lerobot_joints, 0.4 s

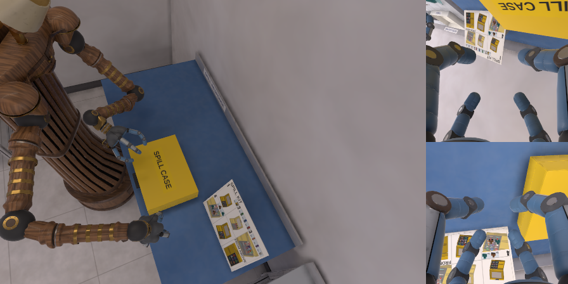R joints 81 86 -97 90 98 -73 -65, 645 -587 1056, 15 23 -96, 30 92 27, 60, tips 0 -40 179, 40 0 179, 0 40 179, -39 0 179. L joints 6 39 -89 133 -20 -104 44, 485 -217 1139, 83 -35 -45, -28 43 -86, 89, tips 0 54 179, 54 0 179, 0 -54 179, -54 0 179. Torso joints 439. Base. Camera 793 -830 2392, 6 50 -86, 99 7 11
{"right_j1.pos": 81.4, "right_j2.pos": 86.2, "right_j3.pos": -96.8, "right_j4.pos": 90.4, "right_j5.pos": 98.3, "right_j6.pos": -72.6, "right_j7.pos": -64.7, "right_grip.pos": 31, "right_thumb_x.pos": 0.0, "right_thumb_y.pos": -39.8, "right_thumb_z.pos": 179.0, "right_index_x.pos": 39.7, "right_index_y.pos": -0.2, "right_index_z.pos": 178.9, "right_middle_x.pos": 0.3, "right_middle_y.pos": 39.7, "right_middle_z.pos": 178.9, "right_ring_x.pos": -39.3, "right_ring_y.pos": 0.4, "right_ring_z.pos": 178.7, "left_j1.pos": 6.0, "left_j2.pos": 38.9, "left_j3.pos": -89.0, "left_j4.pos": 132.7, "left_j5.pos": -19.7, "left_j6.pos": -104.3, "left_j7.pos": 44.0, "left_grip.pos": 46, "left_thumb_x.pos": 0.0, "left_thumb_y.pos": 54.5, "left_thumb_z.pos": 178.8, "left_index_x.pos": 54.4, "left_index_y.pos": -0.1, "left_index_z.pos": 178.9, "left_middle_x.pos": 0.1, "left_middle_y.pos": -54.3, "left_middle_z.pos": 178.9, "left_ring_x.pos": -54.4, "left_ring_y.pos": 0.3, "left_ring_z.pos": 178.8, "t1.pos": 439.4, "forward.pos": 0.0, "left.pos": 0.0, "turn_left.pos": 0.0}

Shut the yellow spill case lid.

{"done": true}
